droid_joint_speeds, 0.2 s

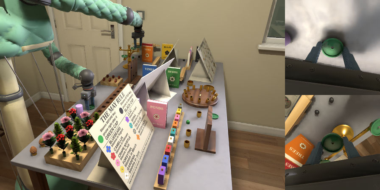R joints 72 2 -88 43 -103 77 -48, 982 71 211, 0 0 -100, -100 0 0, 53. L joints 23 4 -92 102 23 -96 35, 265 -255 15, 0 0 -100, 86 50 0, 54. Torso joints 936. Base. Camera -333 -1381 750, 61 64 -47, 73 -69 0

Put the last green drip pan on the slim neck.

[-0.02, -0.02, -0.01, -0.05, -0.01, -0.03, -0.02, 0.59, 0.00, 0.00, 0.00, 0.00, 0.00, 0.00, 0.00, 0.59, 0.000, 0.000, 0.000, 0.00]
